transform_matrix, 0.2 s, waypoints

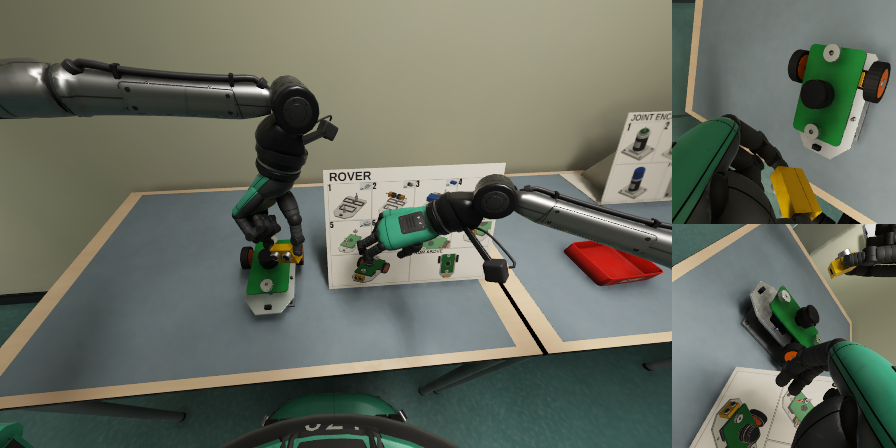R 387 -114 957, 27 8 -96, -6 100 7, 58, tips 15 10 125, 23 84 125, 6 84 126, -10 40 66, -21 39 59. L 350 79 1036, -49 -21 -85, -35 -84 41, 25, tips 16 -20 124, 15 -74 125, 7 -45 63, -10 -43 56, -22 -42 51. Base. Head -2 42. Camera 117 -3 1345, 68 -2 -73, -3 -100 0
right matrix: -0.962 -0.058 0.266 0.387 -0.036 0.996 0.084 -0.114 -0.270 0.071 -0.960 0.957; gripper: 0.058; thumb: 0.015 0.010 0.125; index: 0.023 0.084 0.125; middle: 0.006 0.084 0.126; ring: -0.010 0.040 0.066; little: -0.021 0.039 0.059
left matrix: 0.801 -0.347 -0.487 0.350 -0.494 -0.843 -0.211 0.079 -0.338 0.410 -0.847 1.036; gripper: 0.025; thumb: 0.016 -0.020 0.124; index: 0.015 -0.074 0.125; middle: 0.007 -0.045 0.063; ring: -0.010 -0.043 0.056; little: -0.022 -0.042 0.051
base: 0.000 0.000 0.000
head: -0.030 0.742

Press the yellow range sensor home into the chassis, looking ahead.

right matrix: -0.962 -0.058 0.266 0.387 -0.037 0.996 0.084 -0.114 -0.270 0.071 -0.960 0.958; gripper: 0.059; index: 0.024 0.084 0.125
left matrix: 0.896 -0.162 -0.412 0.341 -0.243 -0.958 -0.150 0.099 -0.371 0.234 -0.899 0.986; gripper: 0.009; thumb: 0.018 -0.050 0.115; index: 0.019 -0.044 0.116; little: -0.021 -0.041 0.051
head: -0.027 0.740
